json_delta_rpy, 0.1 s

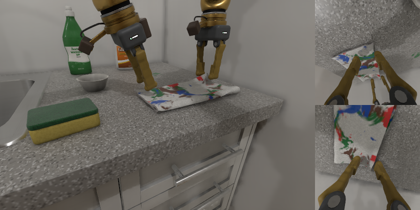R 501 -386 952, -4 0 -100, 100 -2 -4, 38. L 499 -186 955, 5 -38 -92, 100 -3 6, 38. Camera 170 -43 1055, 80 -43 -42, -47 -88 1

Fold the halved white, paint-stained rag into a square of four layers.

{"right": {"position": {"x": -0.5, "y": -0.4, "z": 7.3}, "rotation": {"roll": 0.4, "pitch": -0.2, "yaw": 5.0}, "grip": 0.46}, "left": {"position": {"x": -1.4, "y": 2.6, "z": 12.8}, "grip": 0.60}}
